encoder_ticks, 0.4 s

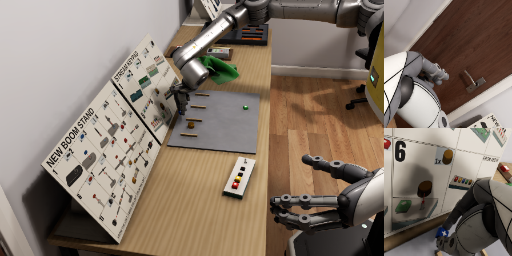R joints 80 43 -95 69 -119 78 -67, 724 -270 49, 0 0 -100, 49 -87 0, 4, tips 16 36 134, 17 65 135, 7 47 74, -11 44 65. L joints -12 42 59 136 -117 70 -88, 439 466 387, 84 -51 -20, -50 -86 10, 104, tips 9 10 133, 25 -112 135, 6 -113 135, -11 -113 131. Torso joints 691. Base. Camera 558 898 794, 9 -81 -58, -100 -8 -3
2961,2539,967,2835,692,2930,1281,4,16,36,134,17,65,135,7,47,74,-11,44,65,1911,2528,2714,3593,719,2843,1051,104,9,10,133,25,-112,135,6,-113,135,-11,-113,131,691,0,0,2048

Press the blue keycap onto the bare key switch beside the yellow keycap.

2977,2594,973,2976,646,2904,1373,0,16,40,133,17,61,135,7,47,74,-11,44,66,1910,2528,2714,3593,720,2843,1051,104,9,10,133,25,-112,135,6,-113,135,-11,-113,131,691,0,0,2048
